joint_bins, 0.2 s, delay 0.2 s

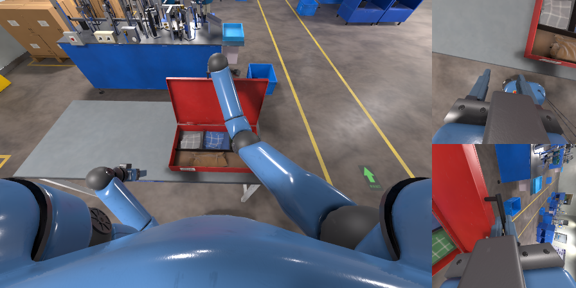R joints -20 53 69 -17 -73 -71, 819 -9 1227, 78 -1 -63, 63 -1 78, 10. L joints 43 -13 137 17 -105 -36, 350 380 1006, 42 0 -91, 0 -100 0, 59. Torso joints 759. Base. Head 0 58. Camera 101 0 1670, 53 0 -85, 0 -100 0

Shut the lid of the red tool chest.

125 118 151 129 114 125 20 127 128 127 127 128 129 159 128 128 128 128 128 128
